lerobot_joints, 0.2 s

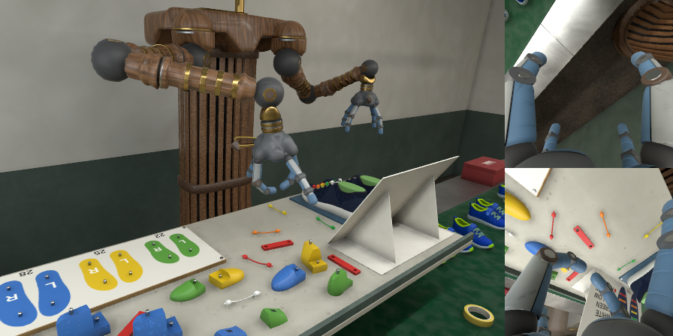R joints 62 91 -99 116 89 -72 -32, 621 -268 175, 7 14 -99, 7 99 15, 17, tips 0 -19 162, 146 0 157, 0 18 163, -146 0 157. L joints -56 -66 101 135 80 -115 96, 267 605 220, 0 0 -100, 0 -100 0, 195, tips 0 110 179, 110 0 179, 0 -110 179, -110 0 179. Torso joints 496. Base. Camera 1336 -947 557, -74 60 -31, 62 79 4
{"right_j1.pos": 62.0, "right_j2.pos": 91.4, "right_j3.pos": -98.8, "right_j4.pos": 116.3, "right_j5.pos": 88.7, "right_j6.pos": -72.2, "right_j7.pos": -31.9, "right_grip.pos": 9, "right_thumb_x.pos": 0.0, "right_thumb_y.pos": -18.8, "right_thumb_z.pos": 162.5, "right_index_x.pos": 145.8, "right_index_y.pos": -0.4, "right_index_z.pos": 157.3, "right_middle_x.pos": 0.2, "right_middle_y.pos": 18.1, "right_middle_z.pos": 162.8, "right_ring_x.pos": -145.6, "right_ring_y.pos": 0.1, "right_ring_z.pos": 157.1, "left_j1.pos": -56.0, "left_j2.pos": -65.9, "left_j3.pos": 101.4, "left_j4.pos": 134.9, "left_j5.pos": 79.8, "left_j6.pos": -114.6, "left_j7.pos": 96.3, "left_grip.pos": 100, "left_thumb_x.pos": 0.0, "left_thumb_y.pos": 109.8, "left_thumb_z.pos": 178.8, "left_index_x.pos": 109.8, "left_index_y.pos": 0.0, "left_index_z.pos": 178.8, "left_middle_x.pos": 0.0, "left_middle_y.pos": -109.8, "left_middle_z.pos": 178.8, "left_ring_x.pos": -109.8, "left_ring_y.pos": 0.0, "left_ring_z.pos": 178.8, "t1.pos": 495.8, "forward.pos": 0.0, "left.pos": 0.0, "turn_left.pos": 0.0}

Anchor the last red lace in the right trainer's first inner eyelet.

{"right_j1.pos": 61.7, "right_j2.pos": 94.5, "right_j3.pos": -99.5, "right_j4.pos": 111.5, "right_j5.pos": 90.9, "right_j6.pos": -76.8, "right_j7.pos": -24.4, "right_grip.pos": 9, "right_thumb_x.pos": 0.0, "right_thumb_y.pos": -18.5, "right_thumb_z.pos": 162.8, "right_index_x.pos": 145.4, "right_index_y.pos": -0.4, "right_index_z.pos": 157.7, "right_middle_x.pos": -0.2, "right_middle_y.pos": 18.7, "right_middle_z.pos": 162.9, "right_ring_x.pos": -145.6, "right_ring_y.pos": 0.1, "right_ring_z.pos": 157.1, "left_j1.pos": -56.3, "left_j2.pos": -66.3, "left_j3.pos": 102.2, "left_j4.pos": 135.0, "left_j5.pos": 80.7, "left_j6.pos": -114.9, "left_j7.pos": 96.7, "left_grip.pos": 100, "left_thumb_x.pos": 0.0, "left_thumb_y.pos": 109.8, "left_thumb_z.pos": 178.8, "left_index_x.pos": 109.9, "left_index_y.pos": 0.0, "left_index_z.pos": 178.8, "left_middle_x.pos": 0.0, "left_middle_y.pos": -109.8, "left_middle_z.pos": 178.8, "left_ring_x.pos": -109.8, "left_ring_y.pos": 0.0, "left_ring_z.pos": 178.8, "t1.pos": 490.0, "forward.pos": 0.2, "left.pos": 0.1, "turn_left.pos": 0.0}
